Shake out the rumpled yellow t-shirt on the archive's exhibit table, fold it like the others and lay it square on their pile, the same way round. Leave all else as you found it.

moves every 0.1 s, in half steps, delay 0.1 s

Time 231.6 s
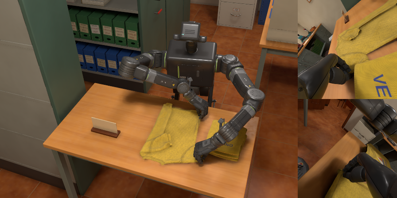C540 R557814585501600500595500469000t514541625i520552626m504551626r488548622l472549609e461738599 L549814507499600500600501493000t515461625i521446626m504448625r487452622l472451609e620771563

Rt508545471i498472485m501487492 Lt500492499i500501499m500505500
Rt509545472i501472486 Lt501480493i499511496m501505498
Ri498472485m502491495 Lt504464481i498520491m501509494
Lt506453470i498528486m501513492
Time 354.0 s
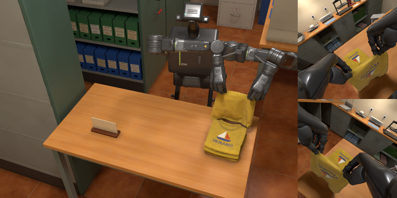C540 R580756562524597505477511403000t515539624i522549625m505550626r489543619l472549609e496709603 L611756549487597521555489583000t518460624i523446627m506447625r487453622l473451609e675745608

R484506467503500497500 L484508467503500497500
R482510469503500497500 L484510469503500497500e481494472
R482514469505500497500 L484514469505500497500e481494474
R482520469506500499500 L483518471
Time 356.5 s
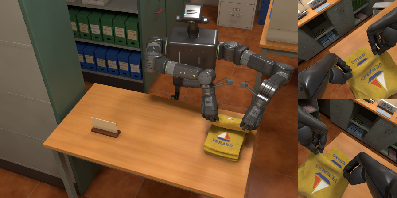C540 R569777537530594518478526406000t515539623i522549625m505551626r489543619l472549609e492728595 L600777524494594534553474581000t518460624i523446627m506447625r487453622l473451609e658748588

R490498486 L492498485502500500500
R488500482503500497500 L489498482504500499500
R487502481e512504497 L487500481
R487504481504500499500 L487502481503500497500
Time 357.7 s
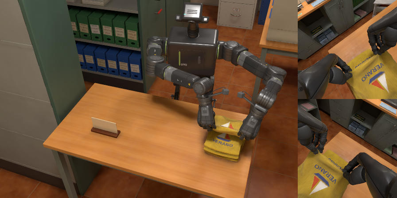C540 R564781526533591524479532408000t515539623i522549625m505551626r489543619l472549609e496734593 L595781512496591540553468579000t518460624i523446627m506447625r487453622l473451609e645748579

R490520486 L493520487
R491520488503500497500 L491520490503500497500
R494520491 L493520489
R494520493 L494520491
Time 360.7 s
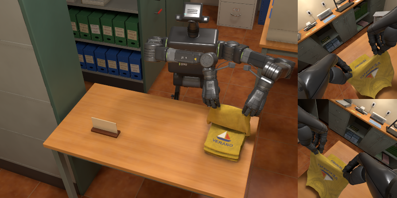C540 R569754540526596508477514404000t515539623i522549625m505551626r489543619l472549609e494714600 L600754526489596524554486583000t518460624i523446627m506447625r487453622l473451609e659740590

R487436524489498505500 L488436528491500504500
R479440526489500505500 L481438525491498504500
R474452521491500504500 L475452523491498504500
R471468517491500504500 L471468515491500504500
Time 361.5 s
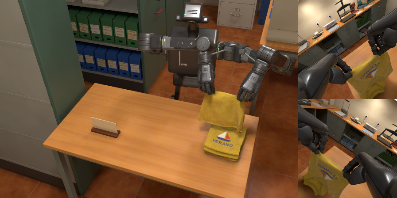C540 R561740545521598498478502402000t515539623i522549625m505551626r489543619l472549609e486706606 L592740531484598514554497584000t518460624i523446627m506447625r487453622l473451609e659736590

R441500496495500503500 L443498495494500501500
R438498492495500503500 L440498492495500503500
R438496490 L438498490
R436498489496500501500 L436498491497498503500
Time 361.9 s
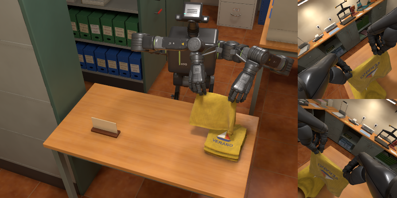C540 R550740543519598494478499402000t515539623i522549625m505551626r489543619l472549609e477706607 L581740530482598510554501584000t518460624i523446627m506447625r487453622l473451609e654735587

R435498487494500501500e452506516 L436498489494498501500
R435498487495498503500 L435498487494500501500
R438496488495498503500 L439496486494500501500e465490482
R439496488 L441496487495500503500
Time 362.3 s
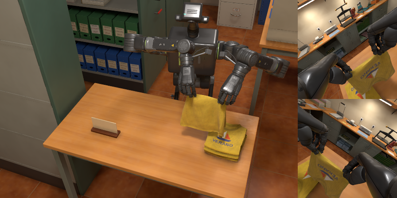C540 R538740540518598492478496402000t515539623i522549625m505551626r489543619l472549609e467708610 L569740527481598507554504584000t518460624i523446627m506447625r487453622l473451609e647734582

R441498487496500501500 L444498489495498503500
R444502489496500501500 L444500489
R443500487 L443500487496498501500
R443500487496500501500 L444502489
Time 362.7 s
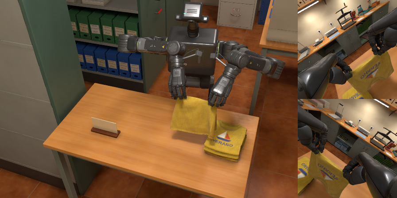C540 R526741537517598489479493403000t515539623i522549625m505551626r489543619l472549609e458711613 L557740523480598505553507585000t518460624i523446627m506447625r487453622l473451609e638732577

R441502486 L443504487496500501500
R443506487 L443504487
R443506485496500501500 L445506485496498501500
R445506485e474512512 L445506485496498501500
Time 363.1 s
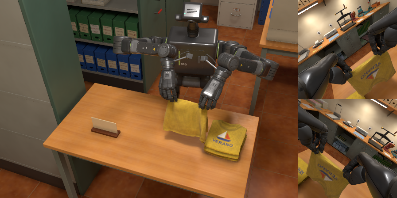C540 R515742533517598488479491403000t515539623i522549625m505551626r489543619l472549609e452714615 L545741520479598503553509584000t518460624i523446627m506447625r487453622l473451609e629732574

R444508483497500503500 L447508484e454494489
R446508482 L449508484497500503500
R448510482496498501500 L450508481
R450512479496498501500 L452512481496498501500
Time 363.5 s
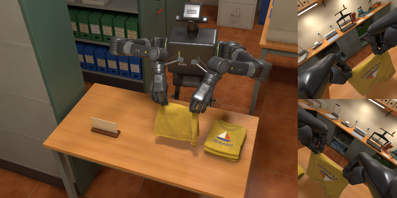C540 R504744529516598486479489403000t515539623i522549625m505551626r489543619l472549609e447717617 L535743517478598501552511585000t518460624i523446627m506447625r487453622l473451609e620731572

R454512478 L454514478496498501500
R455512476 L456514478
R459514477496500501500 L459514477497500503500
R461514475 L463514474
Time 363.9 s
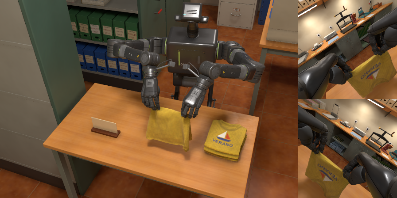C540 R496746525516598485480488403000t515539623i522549625m505551626r489543619l472549609e445720618 L527746512478598500552512585000t518460624i523446627m506447625r487453622l473451609e614732571

R465520474495500503500 L467520473494500501500
R466524471 L468524471
R470528470497500503500e500518492 L470530470496500501500
R473528472496500501500e502516489 L474528471497500503500
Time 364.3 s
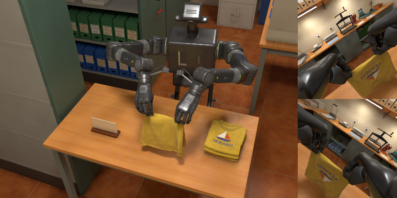C540 R489750520514597482481485403000t515539623i522549625m505551626r489543619l472549609e443724617 L520750507477597497552514584000t518460624i523446627m506447625r487453622l473451609e605734570

R482522478e502514491 L480522478
R488516484e502512493 L488514484496498501500
R494506493 L494506493
hold
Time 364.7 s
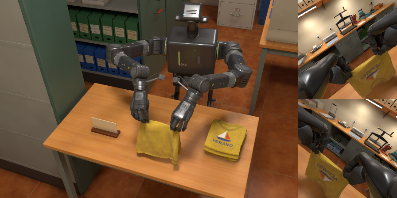C540 R484756514514597481481484403000t515539623i522549625m505551626r489543619l472549609e443726616 L515755502476597496552516584000t518460624i523446627m506447625r487453622l473451609e599736570

hold
hold
hold
R502498501
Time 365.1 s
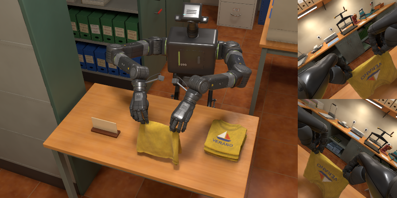C540 R484756514514597481481484403000t515539623i522549625m505551626r489543619l472549609e443726616 L515756501476597495551517584000t518460624i523446627m506447625r487453622l473451609e599736570

R504498501 L507498502
hold
hold
hold
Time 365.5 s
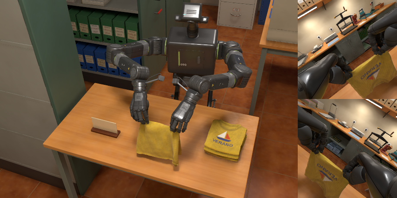C540 R484756514514597481481484403000t515539623i522549625m505551626r489543619l472549609e444726616 L515756501476597495551517584000t518460624i523446627m506447625r487453622l473451609e600737570

hold
hold
hold
hold
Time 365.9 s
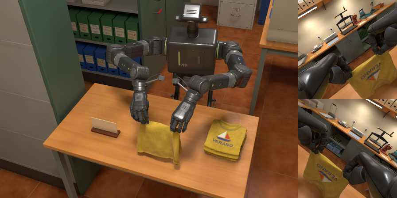C540 R484756514514597481481484403000t515539623i522549625m505551626r489543619l472549609e444726616 L515756501476597495551517584000t518460624i523446627m506447625r487453622l473451609e600737570

hold
hold
hold
hold
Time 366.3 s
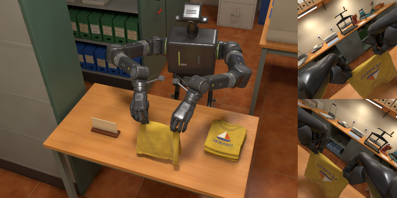C540 R484756514514597481481484403000t515539623i522549625m505551626r489543619l472549609e444726616 L515756501476597495551517584000t518460624i523446627m506447625r487453622l473451609e600737570

hold
hold
hold
hold
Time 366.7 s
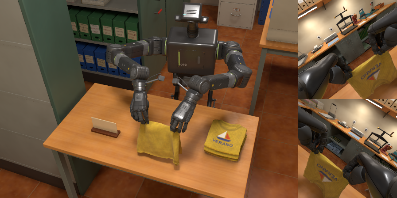C540 R484756514514597481481484403000t515539623i522549625m505551626r489543619l472549609e444726616 L515756501476597495551517584000t518460624i523446627m506447625r487453622l473451609e600737570

hold
hold
hold
hold
hold
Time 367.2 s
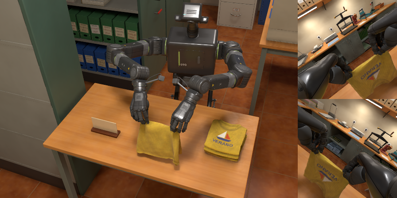C540 R484756514514597481481484403000t515539623i522549625m505551626r489543619l472549609e444726616 L515756501476597495551517584000t518460624i523446627m506447625r487453622l473451609e600737570

hold
hold
R501496496497500503500 L501498496497500503500
R499498488491500504500 L499498488493500504500
R495500481485500506500 L497500480487500505500
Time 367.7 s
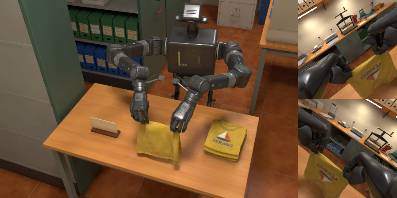C540 R484756513514597480481483403000t515539623i522549625m505551626r489543619l472549609e444726616 L515756501476597494551517584000t518460624i523446627m506447625r487453622l473451609e600737570

R492502475482500509500 L494502475481500507500
R491506473478500510500 L494506475478500510500
R494512477478500510500 L494510477478500510500
R496520484482500509500 L496520484480500509500e516520496
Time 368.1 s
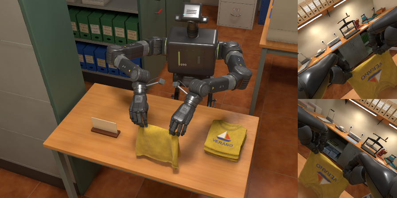C540 R482756508509595469482471406000t515539623i522549625m505551626r489543619l472549609e443728615 L514757495472595484550529582000t518459624i523446627m506447625r487453622l473451609e600739569

R499522496485500506500 L499526496485500506500
R506524515490500502500 L508522515491500504500
R512518532 L514518532
R516512539 L518514539
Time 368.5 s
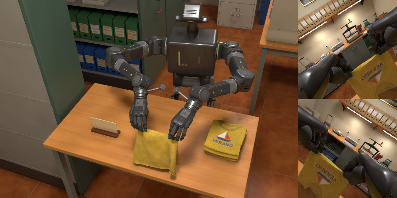C540 R482762507505591459483460410000t515539623i522549625m505551626r489543619l472549609e440732617 L513762494468591474549540578000t518459624i523445627m506447625r487453622l473451609e607744569

R518510539e487500513 L518512541
R517510537e489496513 L518510539
R517510537 L517508537
R515510537 L517508537
